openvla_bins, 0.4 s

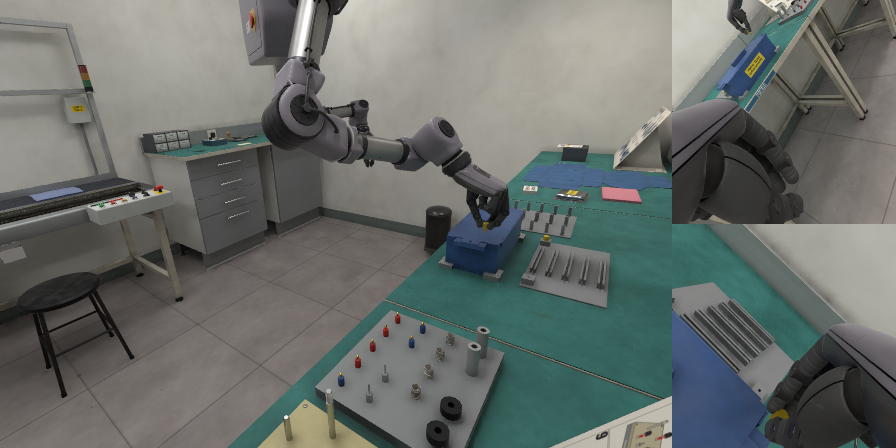R 339 -5 754, 13 93 33, 90 3 -44, 4, tips 15 35 124, 21 53 126, 5 55 126, -12 43 55, -28 40 51. L 141 -266 1474, 14 95 29, -28 -25 93, 8, tips 15 -35 124, 21 -58 125, 5 -58 125, -11 -40 66, -27 -38 59. Base. Camera 427, -6 -93 -36

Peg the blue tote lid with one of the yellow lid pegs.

110 131 140 128 137 131 0 128 128 128 128 128 128 128 128 128 128 128 128 128 128 128 128 128 128 128 128 128 21 128 128 128 128 128 128 128 128 128 128 128 128 128 128 128 128 128 128
